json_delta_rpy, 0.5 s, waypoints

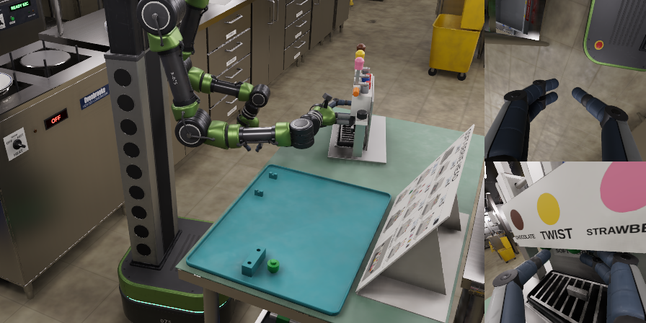R 644 -6 1006, 83 55 4, 55 -82 -15, 44, tips 0 -31 145, 12 31 146, -12 29 146. L 248 226 678, 19 1 -98, -98 -4 -19, 20, tips 0 19 145, 12 -18 147, -12 -18 147. Base. Camera 680 -1668 1772, -21 83 -51, 97 24 0

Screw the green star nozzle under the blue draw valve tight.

{"right": {"position": {"x": -5.7, "y": -17.0, "z": -1.8}, "rotation": {"roll": -0.4, "pitch": 0.1, "yaw": 1.2}, "grip": 0.31, "thumb": {"thumb_x": 0.0, "thumb_y": -0.1, "thumb_z": 0.0}, "index": {"index_x": 0.0, "index_y": -10.6, "index_z": 0.4}, "middle": {"middle_x": 0.0, "middle_y": 0.1, "middle_z": -0.1}}, "left": {"position": {"x": 1.0, "y": 1.6, "z": -1.0}, "rotation": {"roll": -0.1, "pitch": 0.1, "yaw": 0.0}, "grip": 0.17, "thumb": {"thumb_x": 0.0, "thumb_y": 0.2, "thumb_z": 0.1}, "index": {"index_x": 0.0, "index_y": 0.1, "index_z": 0.0}, "middle": {"middle_x": 0.0, "middle_y": 0.1, "middle_z": 0.0}}, "base": {"forward": 0.3, "left": 0.3, "turn_left": 0.1}}
